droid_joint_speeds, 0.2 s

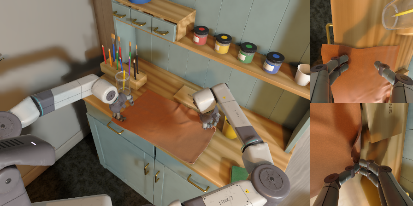R joints 110 83 -92 90 -113 83 -117, 592 -613 855, 20 -38 -90, 52 -74 43, 0, tips 0 -12 145, 12 2 146, -12 2 146. L joints 118 -14 -122 42 -58 49 4, 719 -228 855, 33 -33 -89, 63 -62 47, 60, tips 0 39 145, 12 -38 146, -12 -38 147. Torso joints 135. Camera -78 -240 1727, 68 -11 -72, -14 -99 2

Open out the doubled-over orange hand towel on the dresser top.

[-0.06, 0.02, -0.03, 0.01, -0.07, -0.13, -0.07, 1.00, 0.000, 0.000, 0.000, 0.000, 0.000, 0.000, 0.000, 0.000, 0.000, 0.00, 0.00, 0.00, 0.00, 0.00, 0.00, 0.00, 0.49, 0.000, 0.000, 0.000, 0.000, 0.000, 0.000, 0.000, 0.000, 0.000, 0.000]
